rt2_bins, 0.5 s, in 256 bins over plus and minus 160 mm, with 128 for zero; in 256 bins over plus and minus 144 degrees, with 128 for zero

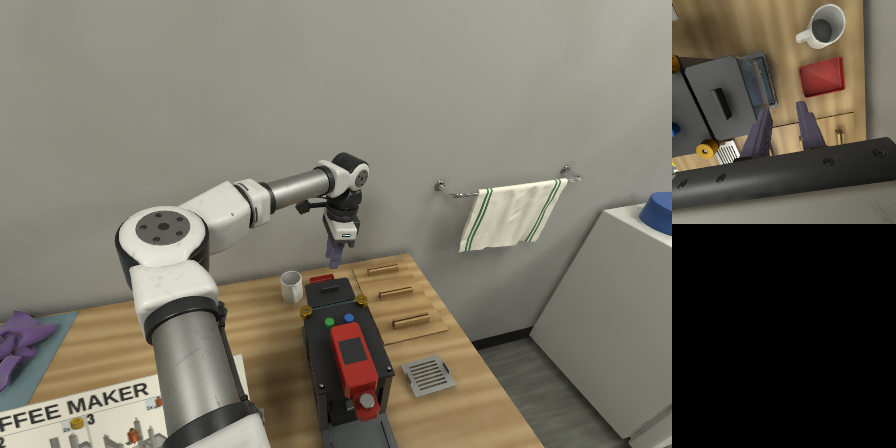R 788 -138 204, -1 16 -99, 100 1 -1, 30. Base. Camera 256 -21 680, 80 -19 -57, -23 -97 0

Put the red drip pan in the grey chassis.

0 186 110 67 139 128 128 186 128 128 128
